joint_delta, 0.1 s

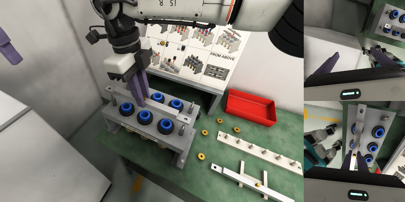R joints 107 -6 -99 70 -69 97 8, 427 45 273, -8 -18 -98, 91 -41 1, 22. L joints -18 125 35 94 125 -99 23, 399 389 428, 0 0 -100, 0 -100 0, 128. Torso joints 408. Base. Head 3 49. Camera 148 4 593, 65 4 -76, 5 -100 0

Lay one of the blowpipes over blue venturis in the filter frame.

R492502494506494490503478 L500500500500500500500500 B500500500 E501500
